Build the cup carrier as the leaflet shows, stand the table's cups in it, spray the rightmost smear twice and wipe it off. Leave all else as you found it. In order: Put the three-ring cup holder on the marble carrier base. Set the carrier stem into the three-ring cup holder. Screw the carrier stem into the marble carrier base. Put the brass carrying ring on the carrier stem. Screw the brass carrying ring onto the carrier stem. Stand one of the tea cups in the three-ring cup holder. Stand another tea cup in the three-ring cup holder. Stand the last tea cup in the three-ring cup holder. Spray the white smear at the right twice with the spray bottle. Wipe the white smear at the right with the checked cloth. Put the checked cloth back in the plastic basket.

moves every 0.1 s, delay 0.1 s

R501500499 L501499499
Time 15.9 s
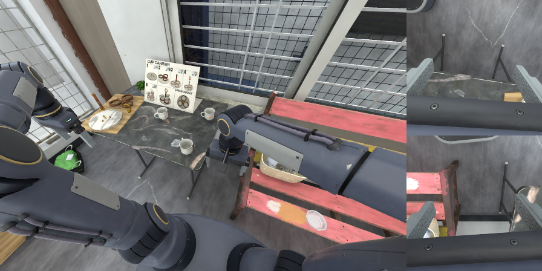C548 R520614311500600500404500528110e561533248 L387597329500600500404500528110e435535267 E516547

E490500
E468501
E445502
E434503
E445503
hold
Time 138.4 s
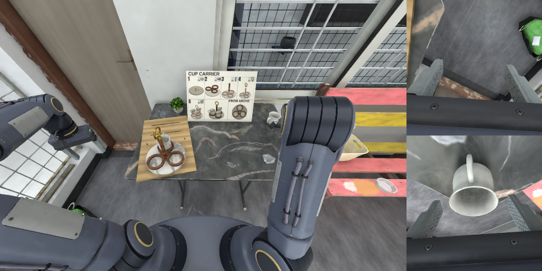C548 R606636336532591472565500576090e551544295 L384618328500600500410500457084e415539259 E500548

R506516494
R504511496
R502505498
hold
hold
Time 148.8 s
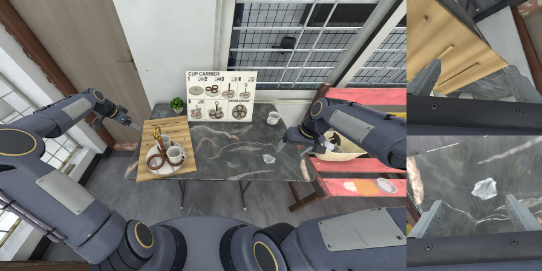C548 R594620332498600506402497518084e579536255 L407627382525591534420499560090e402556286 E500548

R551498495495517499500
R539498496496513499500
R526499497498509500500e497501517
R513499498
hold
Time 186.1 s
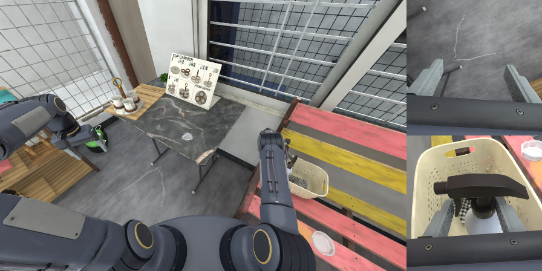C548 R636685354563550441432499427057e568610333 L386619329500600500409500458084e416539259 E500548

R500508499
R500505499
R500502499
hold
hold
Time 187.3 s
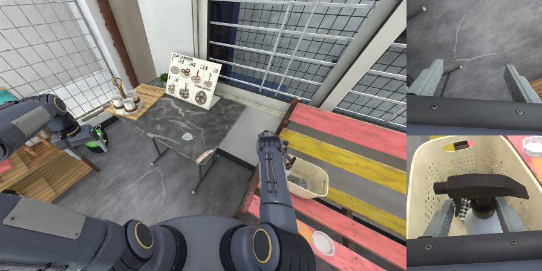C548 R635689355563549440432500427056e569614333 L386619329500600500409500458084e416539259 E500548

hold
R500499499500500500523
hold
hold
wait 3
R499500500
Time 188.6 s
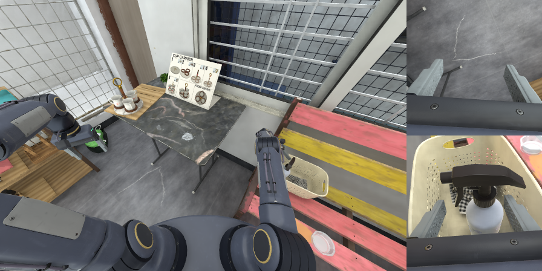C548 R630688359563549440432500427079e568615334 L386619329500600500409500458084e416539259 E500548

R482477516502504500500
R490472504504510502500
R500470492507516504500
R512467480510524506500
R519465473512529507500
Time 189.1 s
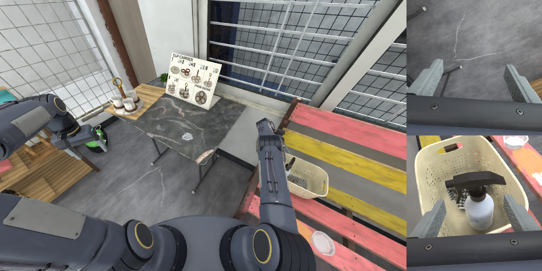C548 R625675362551556435420502440079e568612334 L386619329500600500409500458084e416539259 E500548

R520464470513531506500
R519463468514531505500
R518464469514530504500
R519463470515531502500
R520464471515532500500
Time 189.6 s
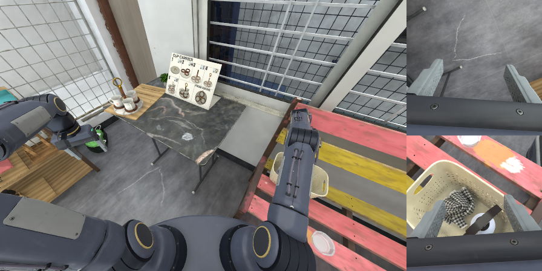C548 R635657347508575435401502490079e586593324 L386619329500600500409500458084e416539259 E500548

R521465472515531498500
R522470475515531497500
R519482480514531495500
R512506488513531493500
R506528495512531491500
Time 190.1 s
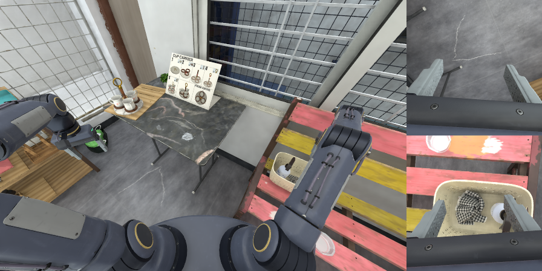C548 R645644335483590460411503545079e598576308 L386619329500600500409500458084e415539259 E500548

R503545500511530489500
R503553502510531487500
R502555503509531487500
R502555503509531487500e496504507
R502552502510529488500e496507509
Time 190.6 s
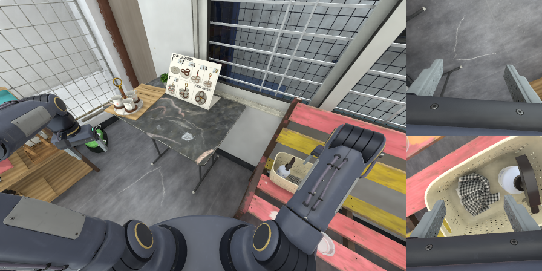C548 R647669336487598485448506585079e599572304 L386619329500600500409500458084e415539259 E500548

R502546502509526489500e497508509
R502535501507519491500e499508507
R502522501504513494500e499506505
R501509500502506497500
R500502500
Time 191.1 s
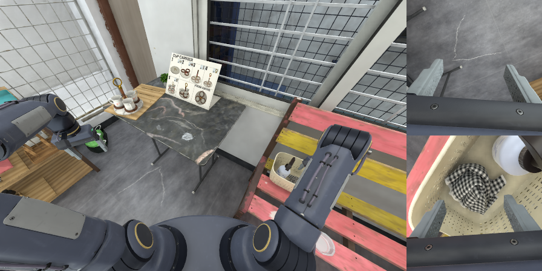C548 R648688337500600499483501598079e598576308 L386619329500600500409500458084e415539259 E500548

hold
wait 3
R499500500
hold
hold
hold
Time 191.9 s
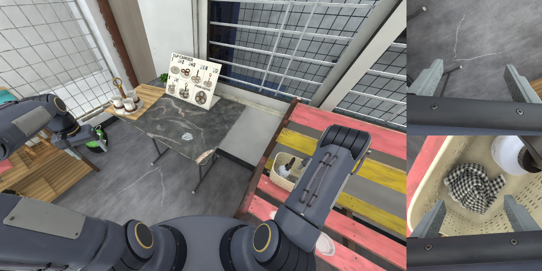C548 R648688337500600500483500598079e598576309 L386619329500600500409500458084e415539259 E500548

R503503500500500500490
R507509501
R512519502
R515526502501500500500
R514532501
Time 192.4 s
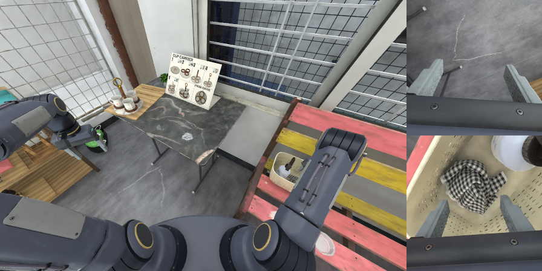C548 R651694338500600499483501598069e600580310 L386619329500600500409500458084e415539259 E500548

R509534500
R504535500
R502534500
R500530500
R499526499
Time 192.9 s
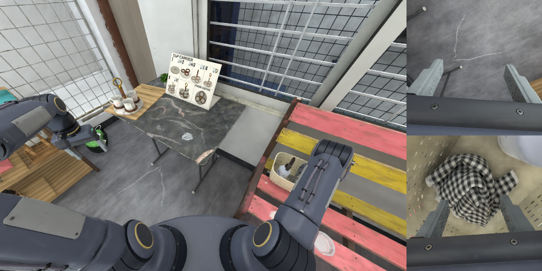C548 R654711338500600500483500598069e606596311 L386619329500600500409500458084e415539259 E500548

R499520499
R499512499
R500505499
hold
hold
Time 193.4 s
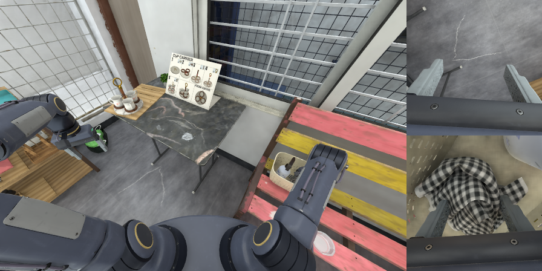C548 R654719338500600500483500598069e607603312 L386619329500600500409500458084e415539259 E500548

hold
R499499500500500500490
R499499500500500500490
R500499499500500500490
R500499499500500500490
R500499499500500500490
R500499500500500500490
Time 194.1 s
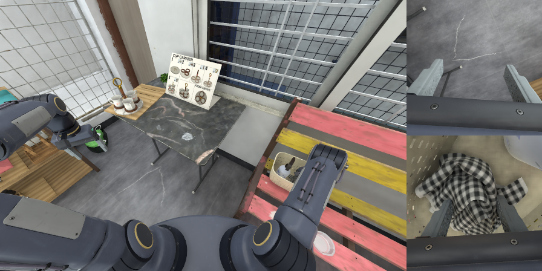C548 R654719338500600500483500598059e607603312 L386619329500600500409500458084e415539259 E500548

R500499500500500500490
R500499499500500500490
R499499499500500500490
R500499499500500500490
R500499500500500500490
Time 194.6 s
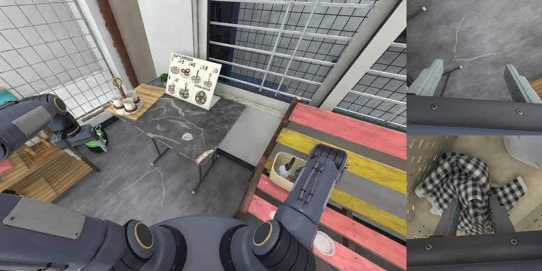C548 R654719338500600500483500598039e607603312 L386619329500600500409500458084e415539259 E500548

R500499499500500500490
R499499499501500500490
R500499500501500500490
R500499500500500500491
R500500500500500500495
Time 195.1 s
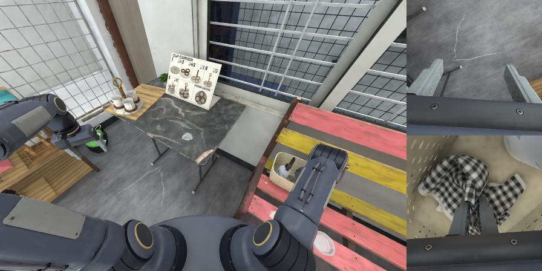C548 R654719338500600501483499598009e608603312 L386619329500600500409500458084e415539259 E500548

R499499499500500500495
R499499499500500500495
hold
hold
R500497500
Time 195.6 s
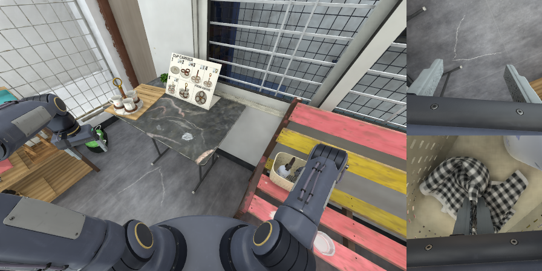C548 R654719338500600500483500598005e607603312 L386619329500600500409500458084e415539259 E500548

R500492499
R500484499
R499475499
R499464500
R499456501
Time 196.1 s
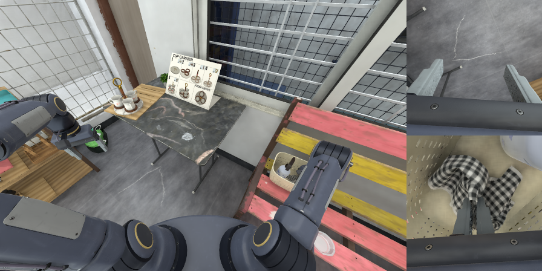C548 R654711338500600500483500598005e607598312 L386619329500600500409500458084e415539259 E500548

R500451500
R500449498
R500449497
R499449499
R499448500
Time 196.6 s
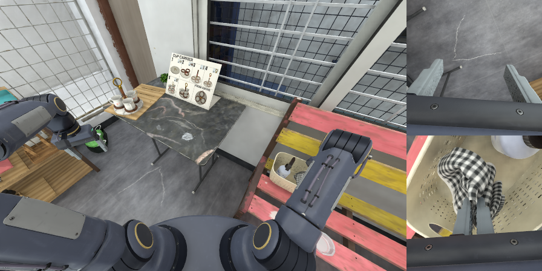C548 R654687338500600500483500598005e602580308 L386619329500600500409500458084e415539259 E500548

R499449500
R496451500500499500500
R491455502500498500500
R484459505500496499500
R476465507500494499500
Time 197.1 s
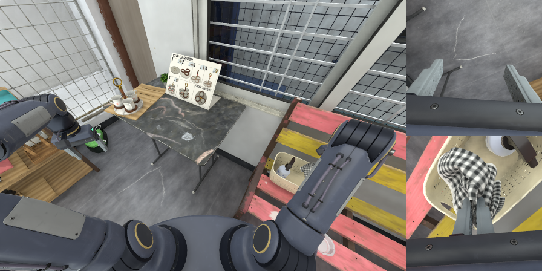C548 R652662339500600501481499598005e596565302 L386619329500600500409500458084e415539259 E500548

R467471510501492499500e475475492
R458475512501491498500
R452478513501489498500
R449480514501488498500
R448481514501488498500
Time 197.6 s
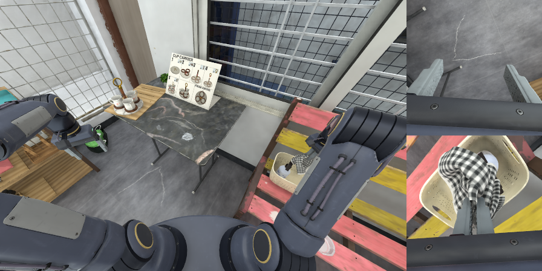C548 R632649344503600503465499594005e583552296 L386619329500600500409500458084e415539259 E500548

R447482513501489498500
R449482512501489498500
R451481513501488498500
R461484511501490499500
R481491505
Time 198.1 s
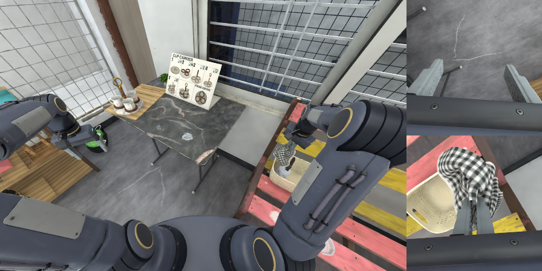C548 R606639352507600506447499585005e572543288 L386619329500600500409500458084e416539259 E500548

hold
hold
hold
hold
hold
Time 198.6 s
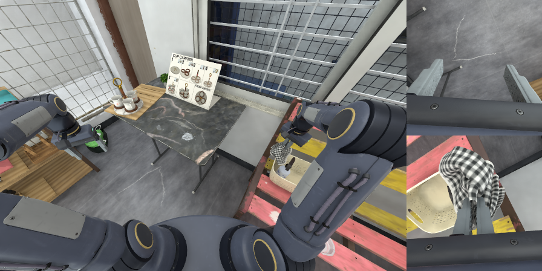C548 R604638352506600506445499584005e571542287 L386619329500600500409500458084e416539259 E500548

R482493505501495499500
R464487511501490498500
R452483515502488497500
R453484515501489498500
R451481516501488498500
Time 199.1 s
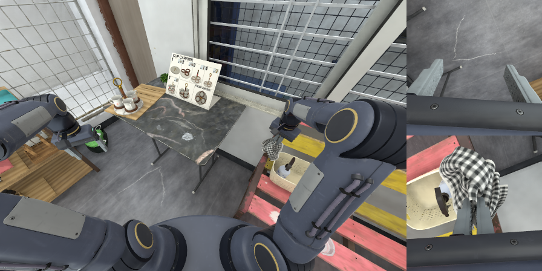C548 R590634357508599509435499576005e567540285 L386619329500600500409500458084e416539259 E500548

R450480516501488498500
R448481516502488498500
R449486515502488498500
R449491516502488499500
R449496516502488499500
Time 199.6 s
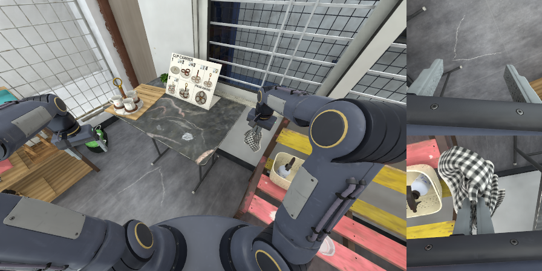C548 R564625365510599513421500561005e559538284 L386619329500600500409500458084e416539259 E500548

R446499516502488499500
R446502514502488499500
R446504515502488499500
R448505515503488499500
R447505515503488499500
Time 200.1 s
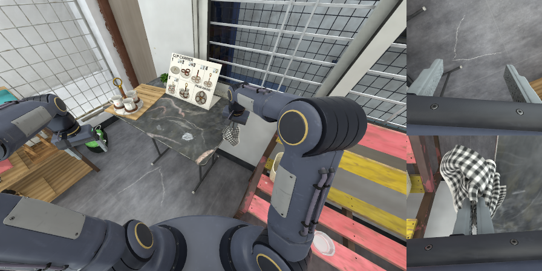C548 R536626374509598518410500543005e548541290 L386619329500600500409500458084e416539259 E500548

R447506514503488500500
R448509515503488500500
R451514515503489500500e470517516
R454520514503489499500e471519516
R456525513502488499500e474520517
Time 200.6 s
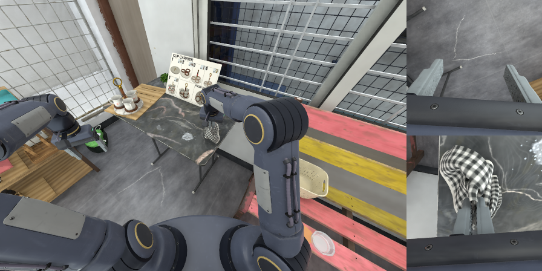C548 R510631382506597524403500524005e535547298 L386619329500600500409500458084e416539259 E500548

R464528511502490500500
R473528509502492501500
R481526505502494501500
R489518503501496500500
R495512500501498500500
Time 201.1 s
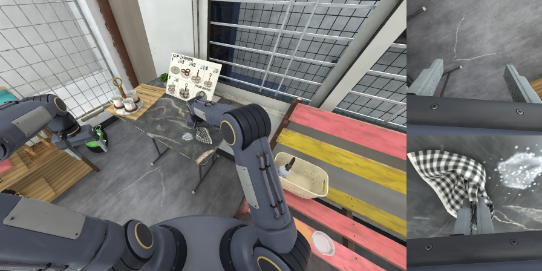C548 R494645386503596527400500510005e525557305 L386619329500600500409500458084e416539259 E500548

R498508500
R501504499
hold
R502501499
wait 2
R502502499
R502504499
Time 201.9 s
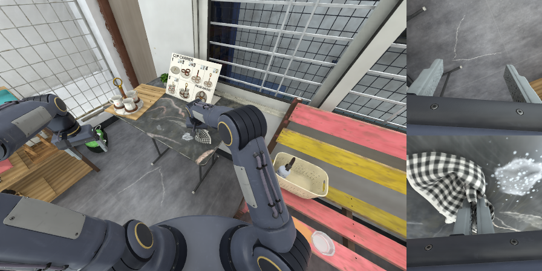C548 R493648387503596528400500508005e523558306 L386619329500600500409500458084e416539259 E500548

hold
R501504500
R496504503
R489504507
R475504516
